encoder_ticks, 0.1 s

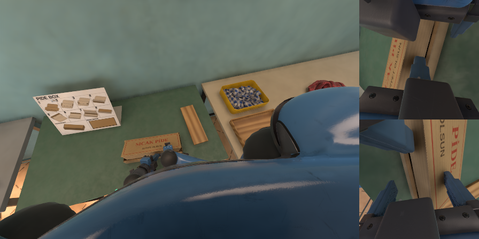R joints -60 -17 125 -19 -98 -27, 279 -13 90, 36 -3 -93, 93 -11 36, 94. L joints -27 -44 128 17 -40 -85, 281 65 91, 54 -49 -68, -77 4 -64, 0. Torso joints 733. Base. Camera 91 -20 841, 45 -15 -88, -31 -95 0
1360,1851,3465,1827,936,1741,94,1741,1553,3509,2247,1590,1084,0,733,0,0,2048

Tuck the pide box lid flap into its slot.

1359,1850,3456,1832,943,1744,93,1745,1554,3499,2255,1600,1073,0,733,0,0,2048
